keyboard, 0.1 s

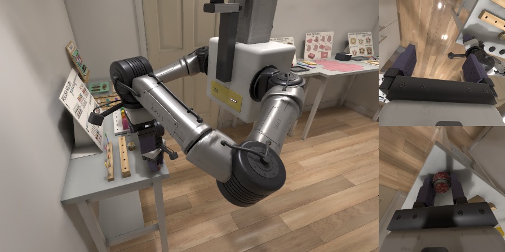R -137 575 615, 0 100 0, -43 0 -90, 34. L -129 316 443, 0 100 0, -47 0 88, 94. Base. Camera 601, 0 53 85, 100 0 0

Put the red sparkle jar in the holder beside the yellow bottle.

R> x9
